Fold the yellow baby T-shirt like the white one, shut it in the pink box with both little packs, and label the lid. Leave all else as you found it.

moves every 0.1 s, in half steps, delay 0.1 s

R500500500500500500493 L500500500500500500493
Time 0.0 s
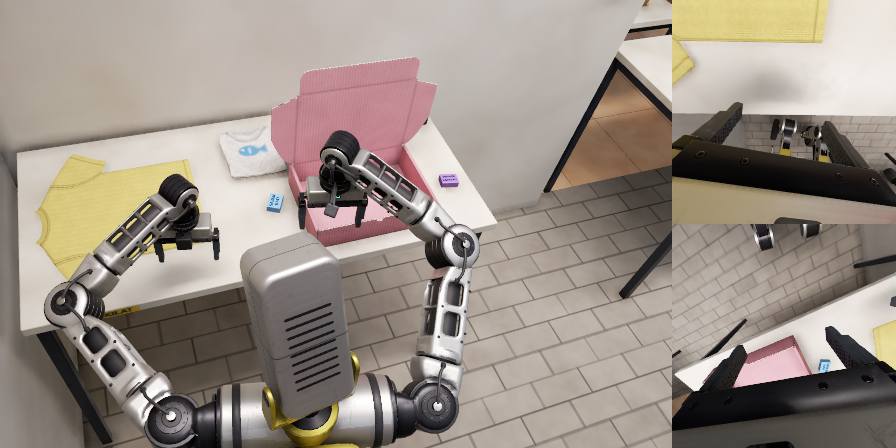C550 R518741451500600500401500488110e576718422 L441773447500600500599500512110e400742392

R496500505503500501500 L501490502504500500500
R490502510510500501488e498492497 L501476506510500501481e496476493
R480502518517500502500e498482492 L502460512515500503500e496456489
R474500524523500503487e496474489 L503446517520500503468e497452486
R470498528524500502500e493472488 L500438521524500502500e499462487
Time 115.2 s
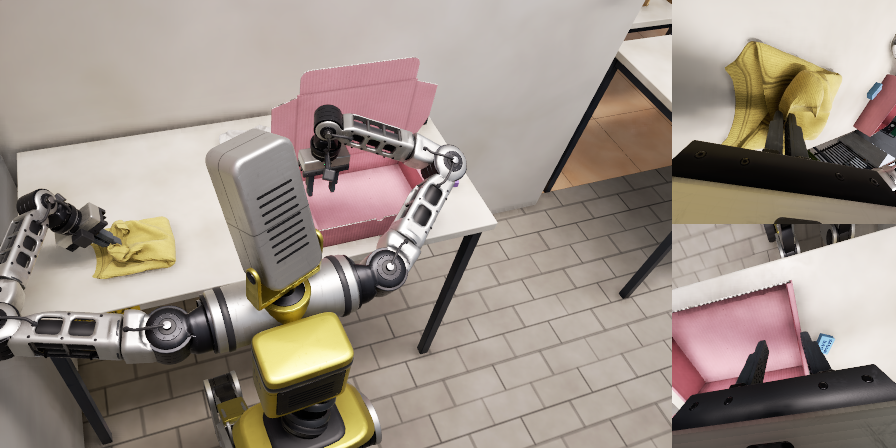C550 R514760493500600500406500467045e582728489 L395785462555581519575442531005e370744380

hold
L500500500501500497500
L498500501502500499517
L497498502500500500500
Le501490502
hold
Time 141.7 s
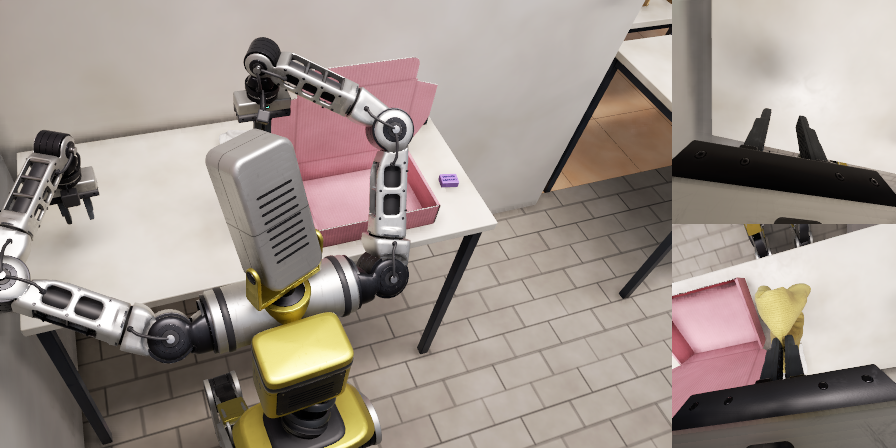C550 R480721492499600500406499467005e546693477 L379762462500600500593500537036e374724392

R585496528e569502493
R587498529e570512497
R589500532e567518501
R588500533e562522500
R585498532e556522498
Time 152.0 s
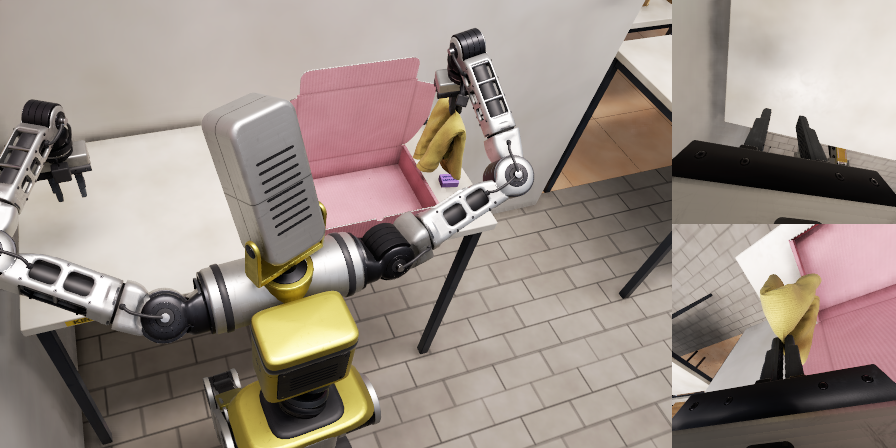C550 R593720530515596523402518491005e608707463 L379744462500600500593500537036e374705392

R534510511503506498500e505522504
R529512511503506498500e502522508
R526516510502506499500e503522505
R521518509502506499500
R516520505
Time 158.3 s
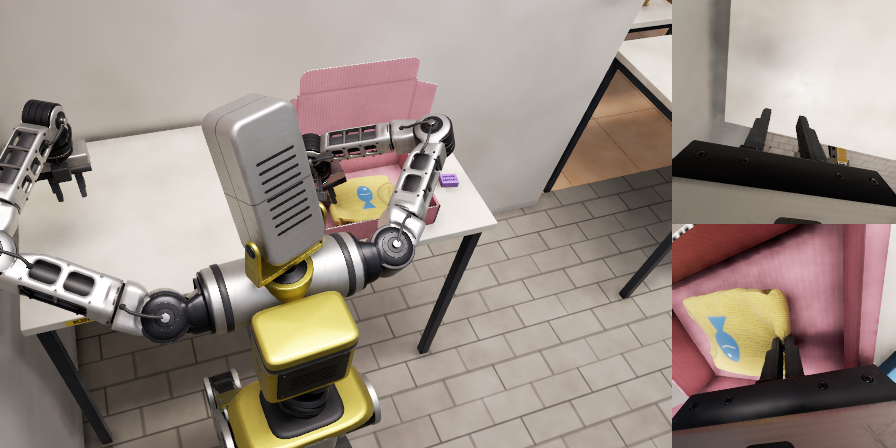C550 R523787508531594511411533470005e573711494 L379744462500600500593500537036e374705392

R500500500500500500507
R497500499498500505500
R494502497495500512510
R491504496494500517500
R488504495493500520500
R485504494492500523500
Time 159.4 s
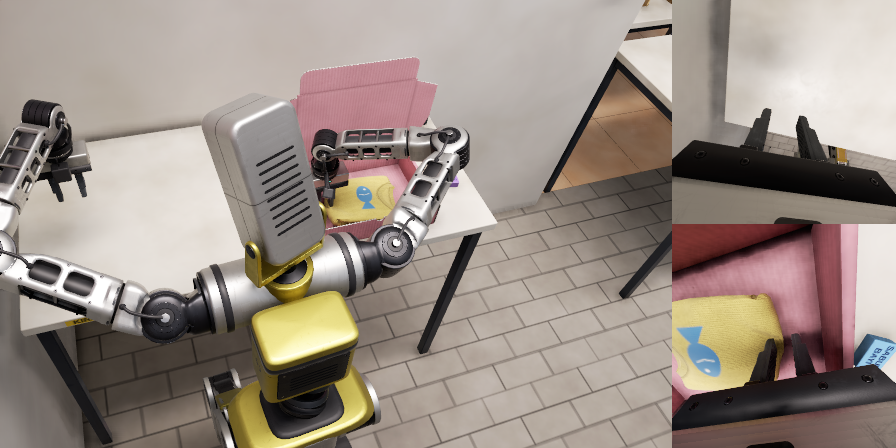C550 R518788506505600502405505468022e583715490 L379744462500600500593500537036e374705392

R499472498
R499456498501504502503
R500444500505508502500
R499438503505510502508
R495442503506512503500
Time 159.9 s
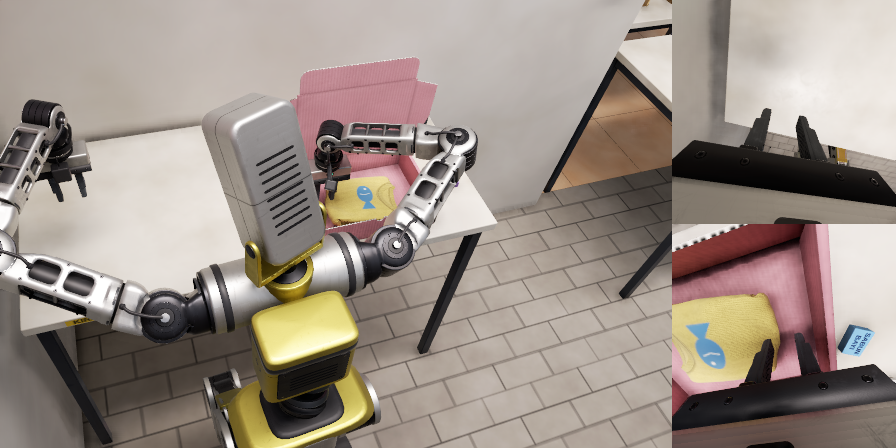C550 R517779506500600502404500471030e586712488 L379744462500600500593500537036e374705392

R487452501508512502504
R486468499507512501500
R488482500504510500500
R493492499
hold
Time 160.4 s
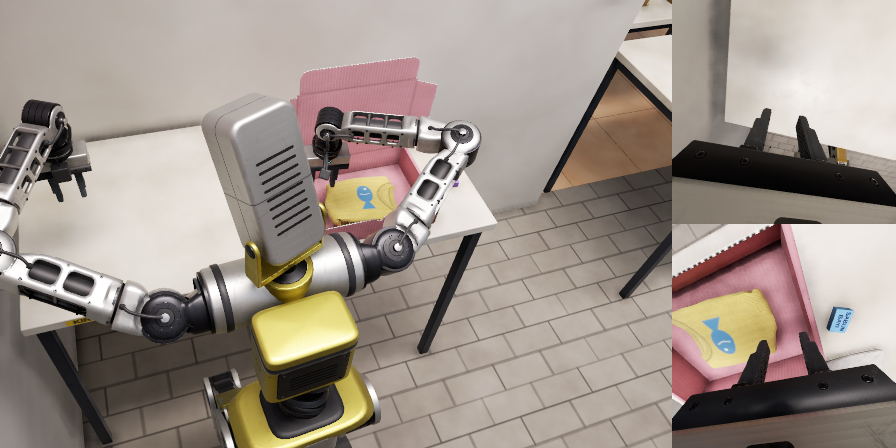C550 R514768506499600508402500481042e585708487 L379744462500600500593500537036e374705392

hold
hold
R488500500503504501505
R475498496505508502506
R462498494508512502500e467480512
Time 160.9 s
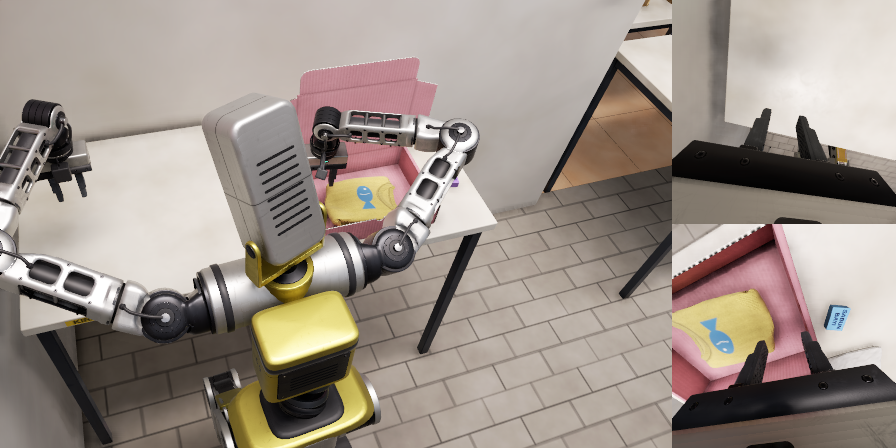C550 R512768506499599510401500483048e584708487 L379744462500600500593500537036e374705392

R455500493510514501500
R448500493510516501500
R442500491510518501505
R438506492510518501500
R434516494509518500500
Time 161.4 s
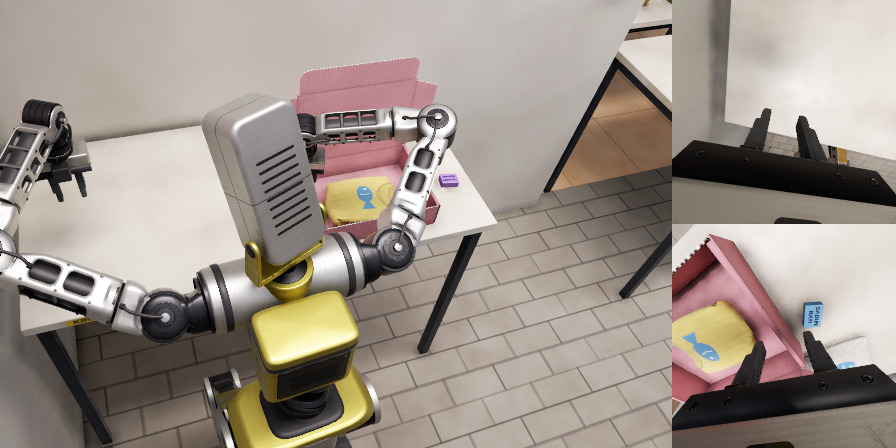C550 R499768504500598519400500498053e572702492 L379744462500600500593500537036e374705392

R442524496507516501500
R453526499507512501500e440496508
R470534503504508500500e456502507
R480542509504504500500
R488550511503502501500
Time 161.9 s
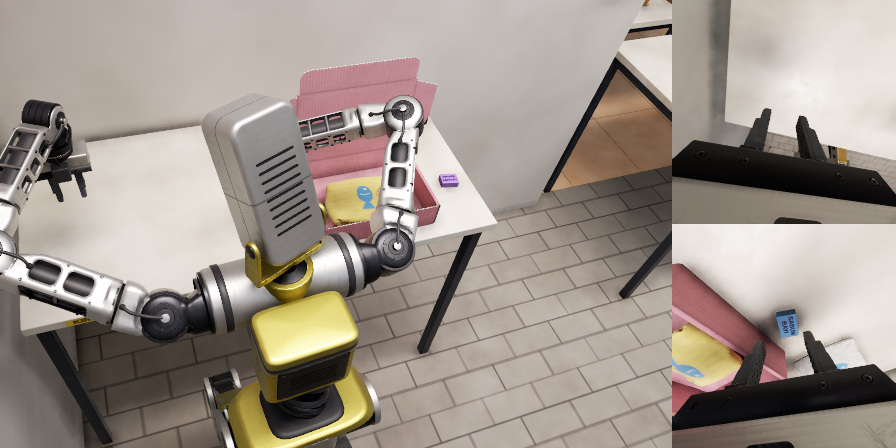C550 R486775504503597525400501510053e554701495 L379744462500600500593500537036e374705392

R491550512
R493546513
R498540513
R500536512
R500532509
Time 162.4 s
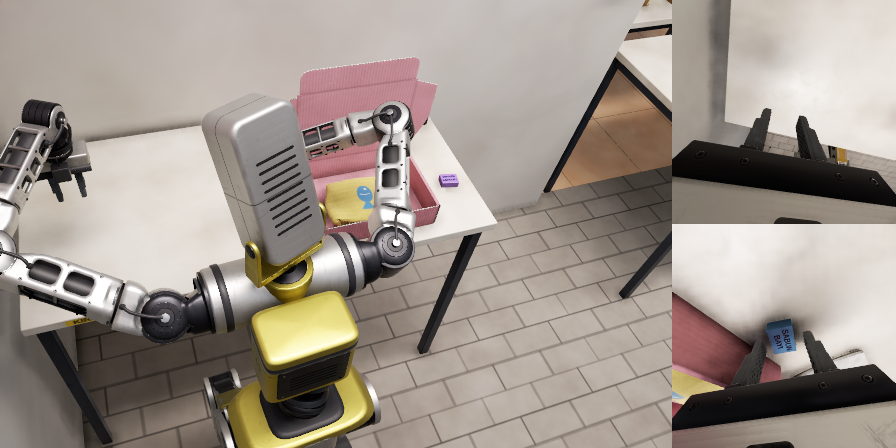C550 R484787507503597525401500510053e550708498 L379744462500600500593500537036e374705392

R501524506
R502514503
R501506502
hold
R500500500500502500475
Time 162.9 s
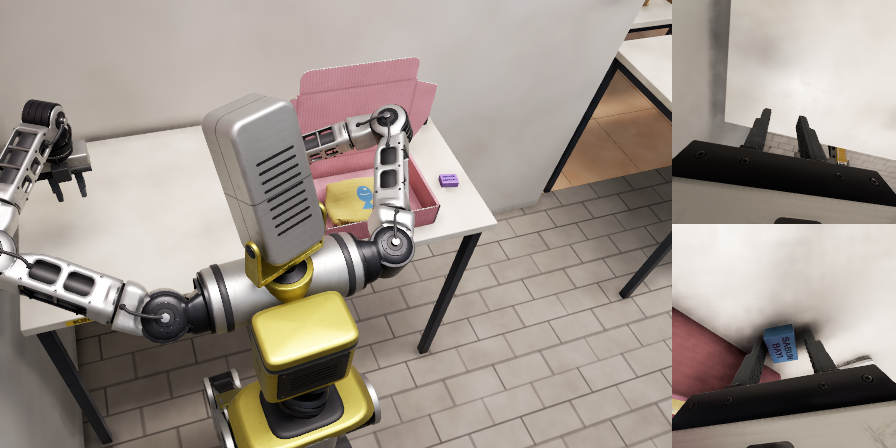C550 R485792509503597525401500510053e549711499 L379744462500600500593500537036e374705392

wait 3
R500500500500500500492
hold
hold
R500484500
R501468497500498500500
R501454497
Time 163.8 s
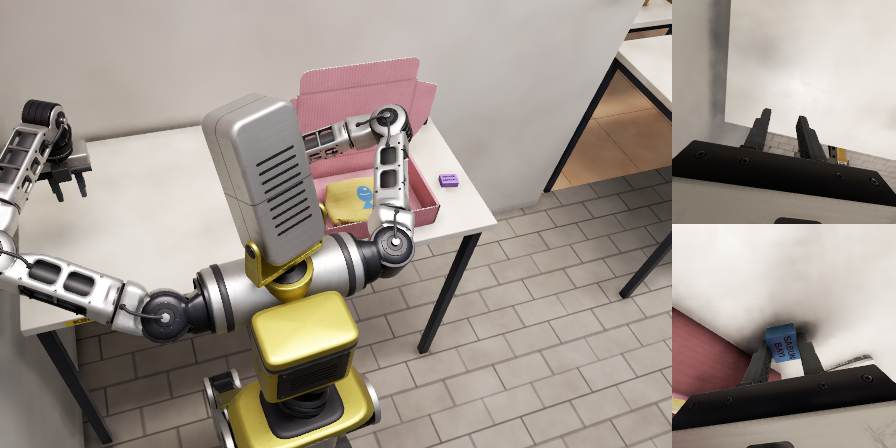C550 R485791509503597525401500511035e550710499 L379744462500600500593500537036e374705392

R504448500500496500500
R504448500500494500500e515470489
R507450501500494500500
R515456503500492500500
R524460505500488500500
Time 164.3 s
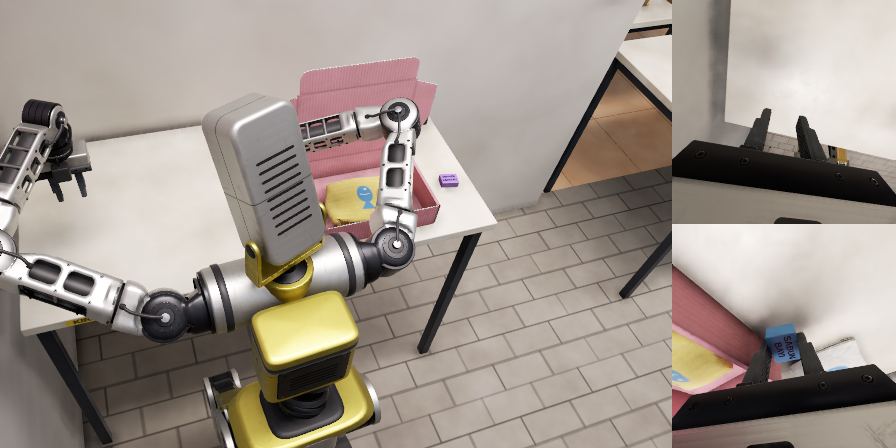C550 R486778508502597526400500507035e554703496 L379744462500600500593500537036e374705392

R532464507501486502500
R538470511501484502500
R544482517499480503500
R548494519499478503500
R551500522499478503500
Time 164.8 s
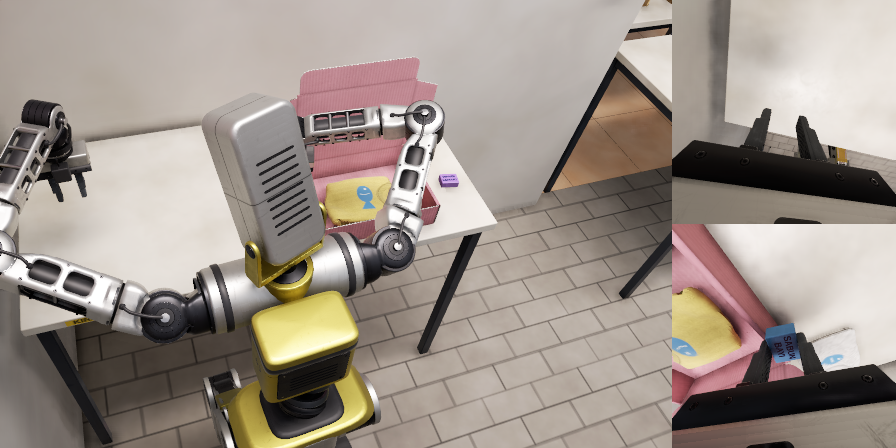C550 R495769511496597526400498492035e568702493 L379744462500600500593500537036e374705392

R553500525499478503500
R547500522499482503500
R537504516499484503500
R526514513499488503500e529510486
R520526512499490503500
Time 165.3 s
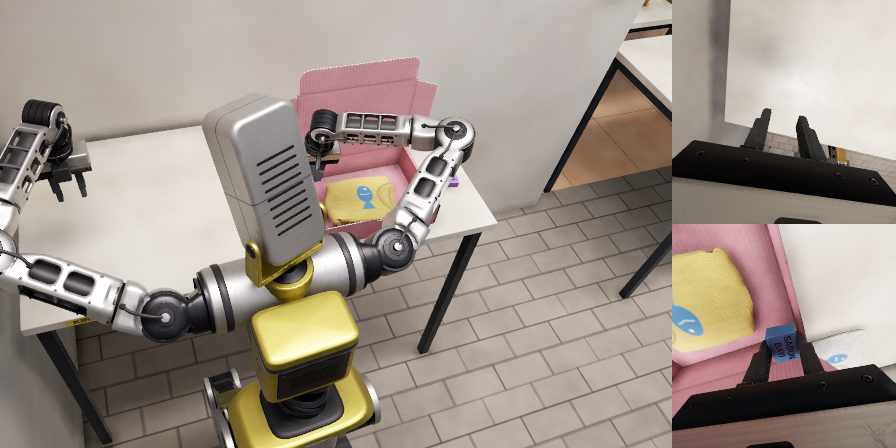C550 R507769516489596524404495474035e584708488 L379744462500600500593500537036e374705392

R514536508501492502500
R510544506501494502500
R503546505
R499546503
R499548503
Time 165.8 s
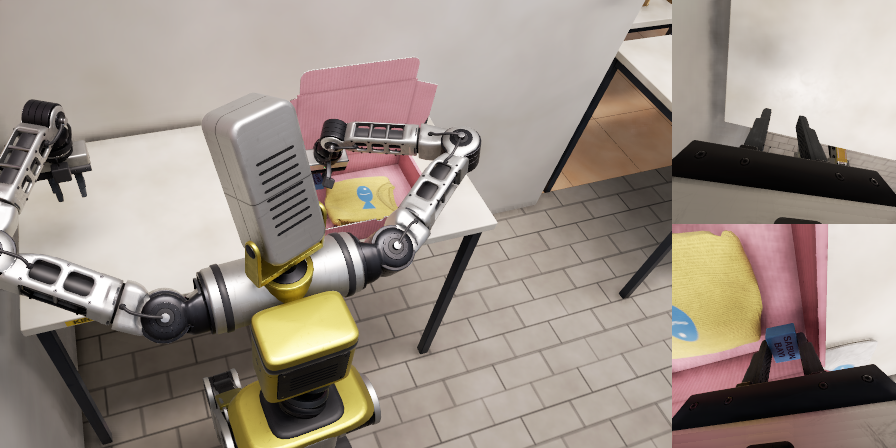C550 R511779518485596523406493468035e587713487 L379744462500600500593500537036e374705392

R499548503
R498540501
R498528501
R498514501
R500504500
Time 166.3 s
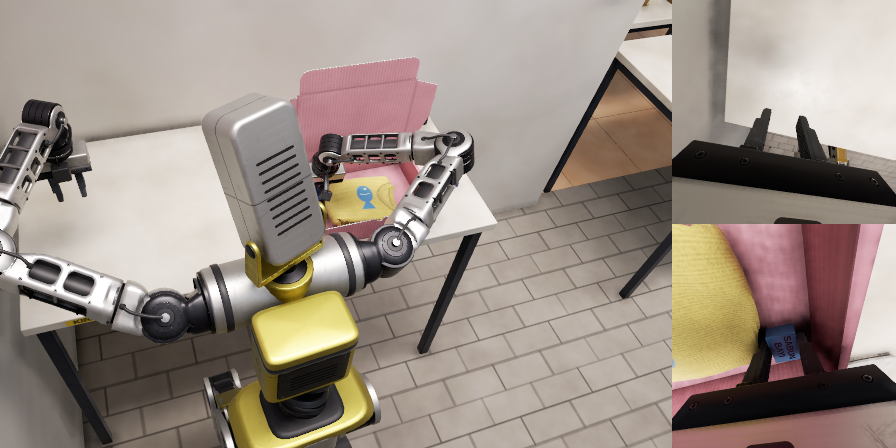C550 R510790519485596523406493468035e585717489 L379744462500600500593500537036e374705392

hold
hold
R500500500498500501514
R500500500498500501507
R500500500500500500500
hold
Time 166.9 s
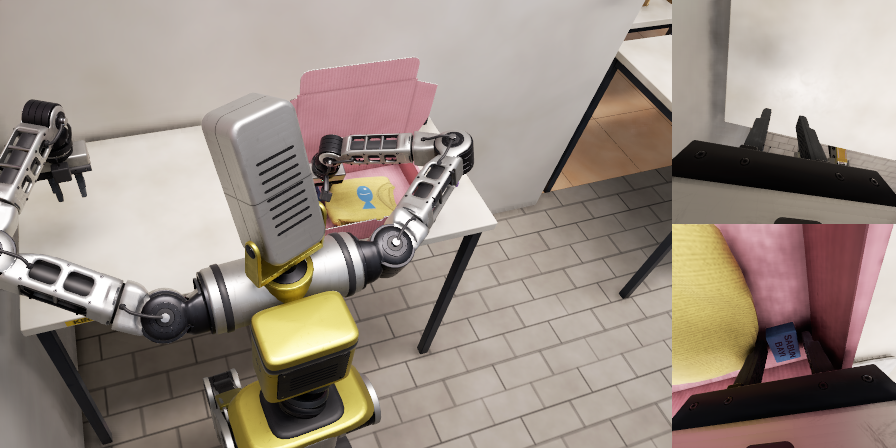C550 R510791519485596522406493468043e585717489 L379744462500600500593500537036e374705392

R500494500
R501482497
R502470496
R503460494499500498500
R505456493e508480491
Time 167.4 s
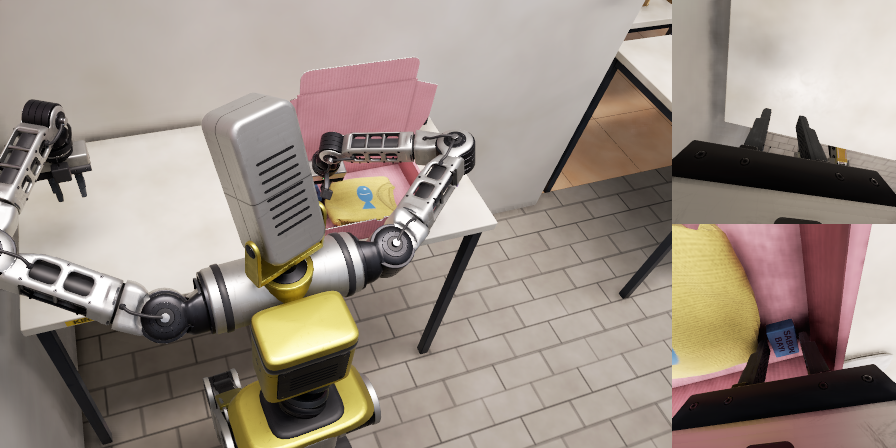C550 R510787518485596523406493468042e586716488 L379744462500600500593500537036e374705392

R507458492497500499500e512480489
R511462491497502499500
R514462492496506498500
R521464493495512496505
R532468496494520497500
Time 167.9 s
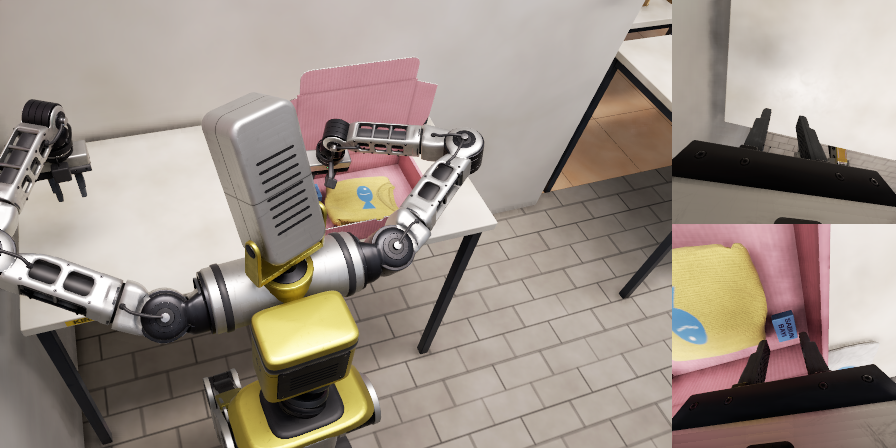C550 R513776516487597521405494470042e589712486 L379744462500600500593500537036e374705392

R542472497493526495500
R549478497493528495500
R538484499495522496500
R520494498498512497500
hold
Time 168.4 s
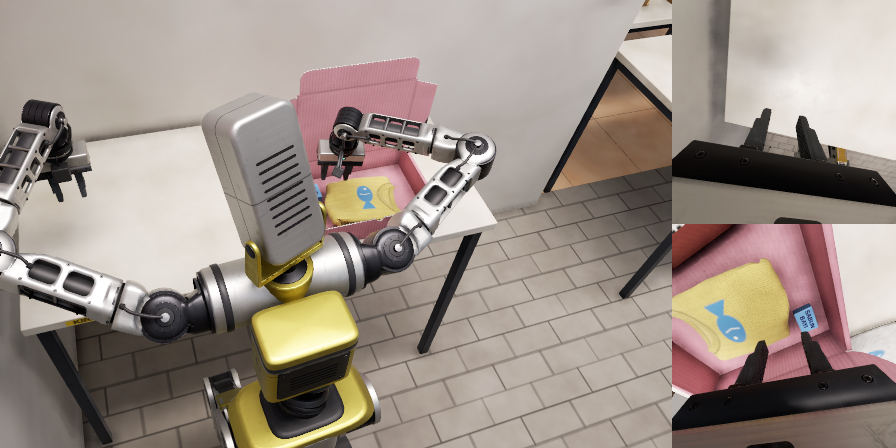C550 R523769515494598517401496491047e594712481 L379744462500600500593500537036e374705392

hold
hold
R528498500496512498500
R556494501494526497505
R574494504494534497500
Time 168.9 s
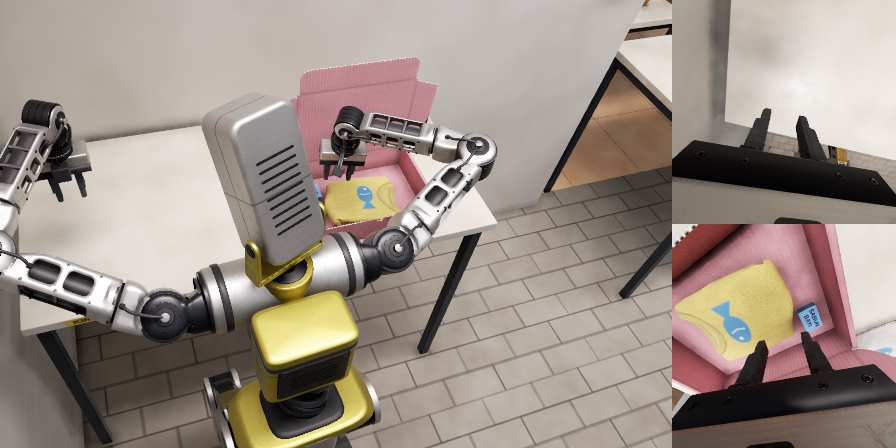C550 R526769515497599516400498496047e595712481 L379744462500600500593500537036e374705392

R577496507494534497500
R579498510492534498500
R577496514493536499500
R575496515496536500500
R575496515496534500505
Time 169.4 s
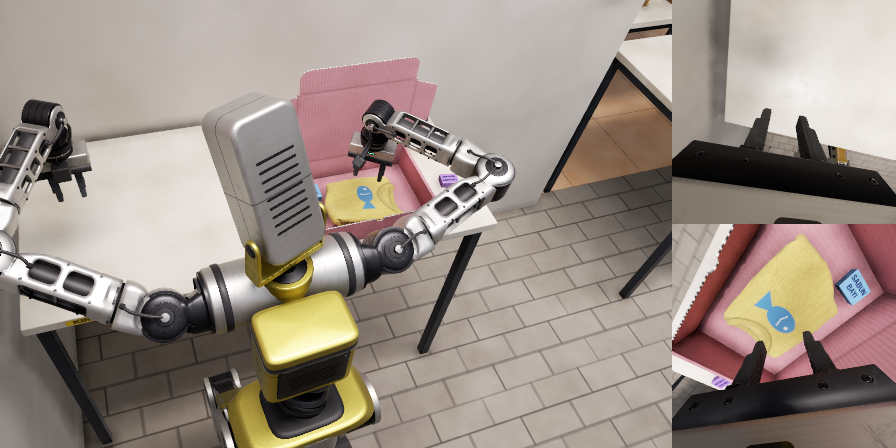C550 R546768517503599510404500528052e605719472 L379744462500600500593500537036e374705392

R578498516496536500500
R577500518494536501500
R575500522495536503500
R574500525497536502500
R572502526497536502500
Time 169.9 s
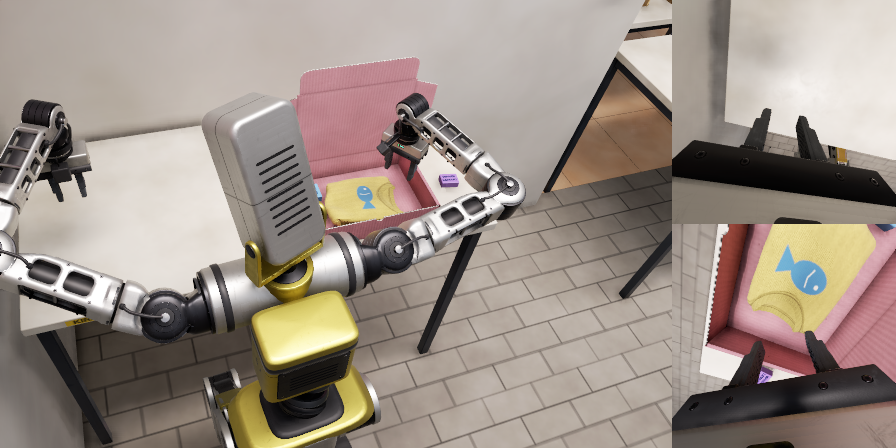C550 R567767522503600504418500558057e611724465 L379744462500600500593500537036e374705392

R569504525495536503500
R567504524498534504500
R564502524499534503500
R561504523498534501500
R559508524499534498500
